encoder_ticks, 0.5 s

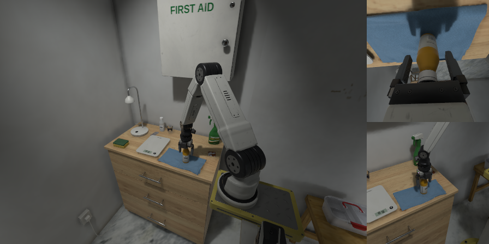R joints 42 41 114 0 26 47, 411 -268 897, 0 0 -100, -100 -1 0, 66. Camera 146 396 1475, 35 -82 -46, -92 -39 0
2523,2510,3340,2050,2346,2587,66

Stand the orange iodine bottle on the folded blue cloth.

2520,2390,3360,2049,2446,2591,66
